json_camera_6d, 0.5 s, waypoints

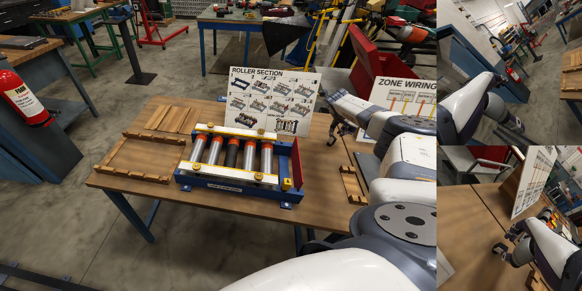R 538 -55 853, 0 69 72, 98 -15 14, 30, tips 15 25 124, 24 69 125, 6 70 125, -10 40 66, -21 39 59. L -530 53 184, -19 35 92, 41 88 -25, 96, tips 15 12 123, 21 -106 124, 4 -106 125, -13 -107 122, -28 -104 102. Base. Camera 654, 0 -69 -72
{"right": {"position": [0.538, -0.055, 0.853], "rotation": [-0.203, -0.709, 0.676, 0.979, -0.147, 0.139], "gripper": 0.030, "thumb": [0.015, 0.025, 0.124], "index": [0.024, 0.069, 0.125], "middle": [0.006, 0.070, 0.125], "ring": [-0.010, 0.040, 0.066], "little": [-0.021, 0.039, 0.059]}, "left": {"position": [-0.530, 0.053, 0.184], "rotation": [0.892, -0.328, 0.312, 0.411, 0.877, -0.251], "gripper": 0.096, "thumb": [0.015, 0.012, 0.123], "index": [0.021, -0.106, 0.124], "middle": [0.004, -0.106, 0.125], "ring": [-0.013, -0.107, 0.122], "little": [-0.028, -0.104, 0.102]}, "base": [0.000, 0.000, 0.000]}

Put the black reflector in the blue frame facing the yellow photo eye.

{"right": {"position": [0.537, -0.047, 0.859], "rotation": [-0.203, -0.709, 0.675, 0.979, -0.149, 0.138], "gripper": 0.024, "thumb": [0.015, 0.030, 0.123], "index": [0.024, 0.067, 0.125], "middle": [0.006, 0.067, 0.125], "ring": [-0.010, 0.040, 0.064], "little": [-0.021, 0.039, 0.058]}, "left": {"position": [-0.530, 0.053, 0.183], "rotation": [0.892, -0.328, 0.312, 0.411, 0.877, -0.251], "gripper": 0.096, "thumb": [0.015, 0.012, 0.123], "index": [0.021, -0.106, 0.124], "middle": [0.004, -0.106, 0.125], "ring": [-0.013, -0.107, 0.122], "little": [-0.028, -0.104, 0.102]}, "base": [0.000, 0.000, 0.000]}
